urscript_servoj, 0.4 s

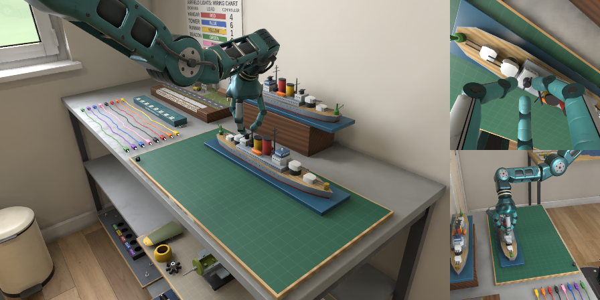R joints -11 43 50 40 -87 98, 592 169 112, 0 0 -100, 5 -100 0, 24, tips 0 -21 153, 17 10 152, -17 10 152. Torso joints 771. Base. Camera 57 -527 491, 49 74 -46, 82 -57 -5
servoj([-0.1874, 0.7582, 0.8740, 0.6915, -1.5259, 1.7123])
rq_move(214)
set_thumb([0.000, -0.021, 0.153])
set_index([0.017, 0.010, 0.152])
set_middle([-0.017, 0.010, 0.152])
set_torso([0.771])
set_base([0.000, 0.000, 0.0000])

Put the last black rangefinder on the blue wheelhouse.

servoj([-0.2625, 0.6409, 1.1134, 0.6861, -1.6001, 1.8144])
rq_move(212)
set_index([0.018, 0.010, 0.152])
set_middle([-0.018, 0.010, 0.152])
set_base([0.000, 0.000, 0.0001])
